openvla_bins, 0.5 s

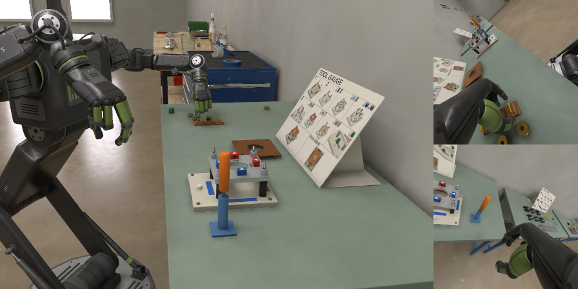R -214 -19 760, -2 93 37, 90 18 -40, 41, tips 15 19 124, 24 75 125, 6 75 126, -10 40 66, -21 39 60. L -78 -119 1573, -2 93 37, -15 -37 92, 25, tips 15 -19 124, 15 -75 126, 6 -44 74, -10 -40 66, -21 -39 59. Base. Camera 517, 2 -93 -37

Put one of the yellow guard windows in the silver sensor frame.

128 128 128 128 128 128 109 128 128 128 128 128 128 128 128 128 128 128 128 128 128 128 128 132 129 128 128 128 67 128 128 128 128 128 128 128 128 128 128 128 128 128 128 128 128 128 128
